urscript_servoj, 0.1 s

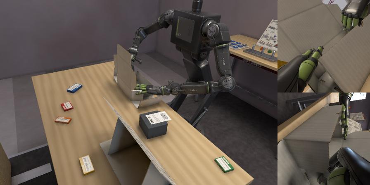R joints 31 53 -61 108 41 -25 -44, 482 -153 49, 70 -3 -71, 6 100 2, 0, tips 15 41 124, 20 53 126, 5 53 125, -12 52 121, -28 50 109. L joints 8 38 -42 100 28 -7 7, 462 90 15, 45 -38 -81, -64 49 -59, 28, tips 55 -105 72, 27 -143 97, 4 -154 102, -18 -145 97, -33 -106 101. Torso joints 473. Base. Camera 1045 998 729, -44 -72 -53, -87 50 3
servoj([0.5437, 0.9212, -1.0712, 1.8901, 0.7135, -0.4334, -0.7643]) # right
rq_move(255) # right
set_thumb([0.015, 0.041, 0.124]) # right
set_index([0.020, 0.053, 0.126]) # right
set_middle([0.005, 0.053, 0.125]) # right
set_ring([-0.012, 0.052, 0.121]) # right
set_little([-0.028, 0.050, 0.109]) # right
servoj([0.1400, 0.6593, -0.7408, 1.7436, 0.4903, -0.1262, 0.1178]) # left
rq_move(180) # left
set_thumb([0.055, -0.105, 0.072]) # left
set_index([0.027, -0.143, 0.097]) # left
set_middle([0.004, -0.154, 0.102]) # left
set_ring([-0.018, -0.145, 0.097]) # left
set_little([-0.033, -0.106, 0.101]) # left
set_torso([0.473])
set_base([0.000, 0.000, 0.0000])

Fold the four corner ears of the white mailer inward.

servoj([0.5444, 0.9196, -1.0728, 1.8859, 0.7149, -0.4333, -0.7651]) # right
rq_move(254) # right
set_thumb([0.023, 0.062, 0.115]) # right
set_index([0.019, 0.036, 0.119]) # right
set_middle([0.005, 0.048, 0.123]) # right
set_ring([-0.012, 0.049, 0.120]) # right
set_little([-0.027, 0.049, 0.109]) # right
servoj([0.1424, 0.6572, -0.7615, 1.7130, 0.4809, -0.0964, 0.1033]) # left
rq_move(172) # left
set_thumb([0.057, -0.103, 0.075]) # left
set_ring([-0.018, -0.146, 0.097]) # left
set_little([-0.033, -0.105, 0.102]) # left
